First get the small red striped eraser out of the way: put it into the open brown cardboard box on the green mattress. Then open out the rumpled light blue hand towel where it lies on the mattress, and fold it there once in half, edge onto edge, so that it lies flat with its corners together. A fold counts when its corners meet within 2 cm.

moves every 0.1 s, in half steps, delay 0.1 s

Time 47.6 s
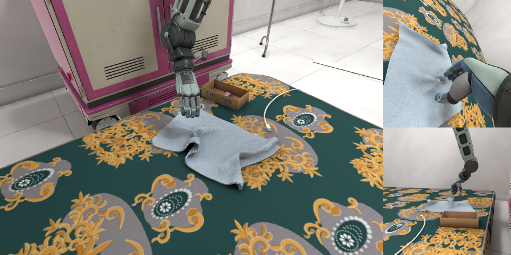C540 R497604397499600500535500406044t513511604i518567606m503568605r489568602l477569592e528466444

R502508479501438498500e471534496
R502508479501436498500
R502508479500438500500
R505512478500438500500
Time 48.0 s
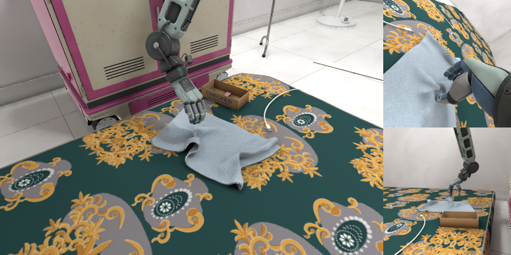C540 R498606392500600500575500433044t513511604i518567606m503568605r489568602l477569592e522474443

R502520479500438500500
R500538482500446500500
R502558488498464499500
R501566494498480499500
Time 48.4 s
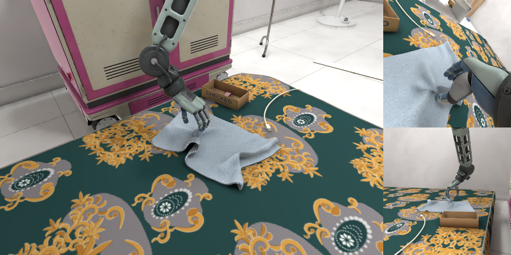C540 R498613388499600500595501469044t513511604i518567606m503568605r489568602l477569592e515488445

R501558498
R501536498
R500516500
hold
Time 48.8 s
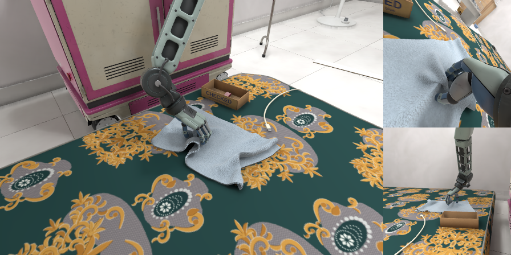C540 R499623387500600500597500475044t513510604i518567605m504567605r489568602l477569592e511497447

hold
Rt500497500i499505500m500505501r500504500l500504500
R500504500t499496500i499506500m500506501
Rt499488500i499515499m500515500r500511500l501507499
R500504500t499486500i500516499m499517500
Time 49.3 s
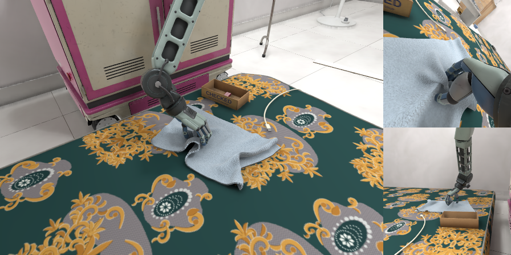C540 R499623387500600500597500475046t513510604i517569605m504568605r489571602l477573592e511497447

Rt499485499i500515498m499517499
Rt499487498i500509498m499512499l500503499
Rt499488498i500504499
R496504503t500484497i500505500m500509500r500505500l499506497
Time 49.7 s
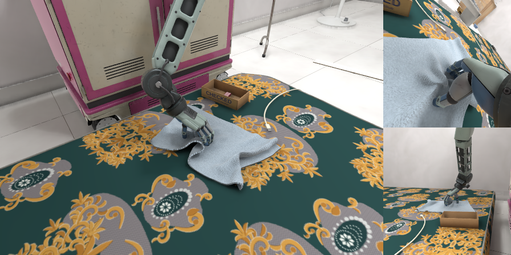C540 R499623387500600500597500475071t512501605i517585604m503584604r489579602l477579590e511498447

Rt500485497i500502501m500508500
Rt500486497i500500501
R499504502l500501500
Rt501492496i501502499m501509499r500506500l500503499
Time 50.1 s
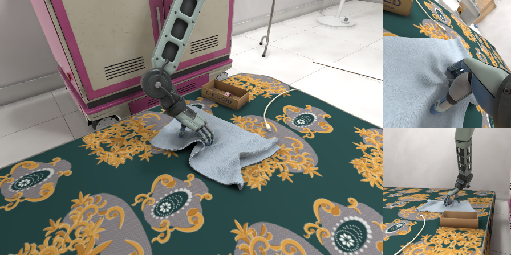C540 R498624387500600499597500475080t512487602i517588604m503588605r489584602l476584588e511498447

Ri501503499m501510499l500503499
R502504501t501498498l500504498
R502504501502500501500t501505503
Rt501508504m500505500
